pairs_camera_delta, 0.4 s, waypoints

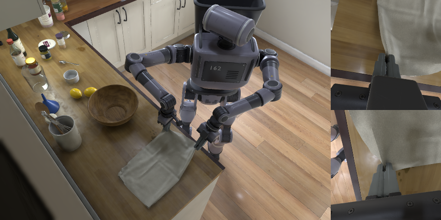R 6 94 1346, -3 63 77, -62 59 -51, 4. L 161 181 1268, -45 77 45, -68 -62 38, 6. Camera 1193, 2 -62 -78

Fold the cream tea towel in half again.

R: position x=-30 y=-29 z=-47 rotation rx=-5.1 ry=-5.3 rz=-3.2 grip=-4 | L: position x=-18 y=-41 z=-37 rotation rx=+1.1 ry=-10.3 rz=+2.0 grip=-2
